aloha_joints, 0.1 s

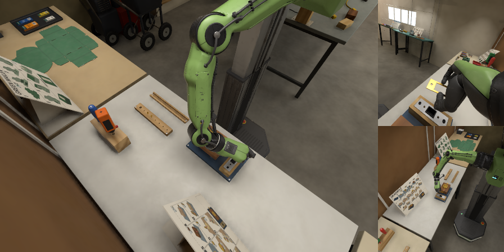R joints -56 64 68 54 63, 175 -478 134, 14 40 -90, 94 24 25, 14, tips 16 26 107, 17 66 108, 6 44 65, -11 43 57. Torso joints 938. Base. Camera 249 -841 806, -38 39 -84, 71 70 1
[-0.969, 1.109, 1.182, 0.936, 1.101, 0.15, 0.016, 0.026, 0.107, 0.017, 0.066, 0.108, 0.006, 0.044, 0.065, -0.011, 0.043, 0.057, 0.938, 0.000, 0.000, 0.000]

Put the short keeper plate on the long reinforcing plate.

[-0.986, 1.108, 1.235, 0.811, 1.098, 0.00, 0.015, 0.028, 0.106, 0.018, 0.061, 0.106, 0.006, 0.045, 0.065, -0.010, 0.043, 0.057, 0.938, 0.000, 0.000, 0.000]
